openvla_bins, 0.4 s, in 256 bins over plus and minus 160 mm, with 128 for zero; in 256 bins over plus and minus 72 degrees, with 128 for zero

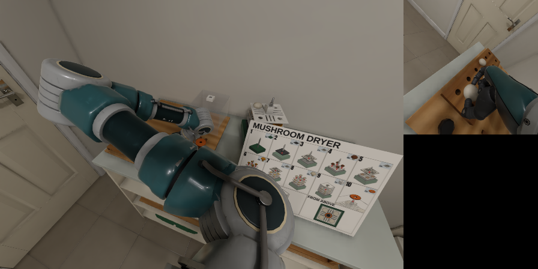R -106 96 648, 0 71 71, -99 -10 11, 22, tips 17 21 107, 17 71 108, 6 45 62, -10 43 56, -22 42 51. Base. Head -68 45. Camera 614, 0 -71 -71

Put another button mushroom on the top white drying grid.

167 70 132 128 136 136 19 128 127 128 128 129 128 128 128 130 128 128 129 128 128 128 128 128 128 128 128
